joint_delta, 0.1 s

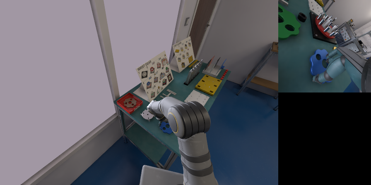R joints -27 35 -2 106 -38 58 129, 444 79 809, -5 3 -100, 20 -98 -4, 59, tips 13 0 104, 18 35 54, 2 108 101. Torso joints 503. Base. Camera 21 176 1481, 72 15 -68, 20 -98 0

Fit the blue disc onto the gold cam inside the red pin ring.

R501470503503508523483485t499515500i500500500m501489505
